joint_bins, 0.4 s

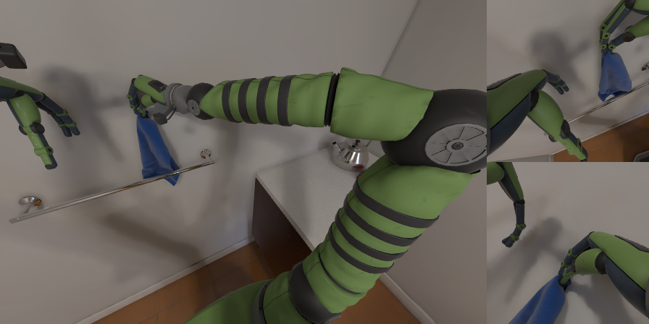R joints 101 -4 132 108 -15 -7 0, 599 32 1361, 62 44 -65, 53 38 76, 0, tips 15 31 146, 24 43 144, 8 44 145. L joints -36 -4 -4 89 -36 73 29, 490 194 1353, 0 0 -100, -100 0 0, 118, tips 15 27 141, 23 -110 144, 6 -110 144. Torso joints 434. Camera 48 -37 1557, 68 -33 -65, -44 -90 0

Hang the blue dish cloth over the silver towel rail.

173 127 164 133 29 115 221 0 128 128 128 128 128 128 128 128 128 128 128 128 128 128 128 128 255 128 128 128 128 128 128 128 128 128 128
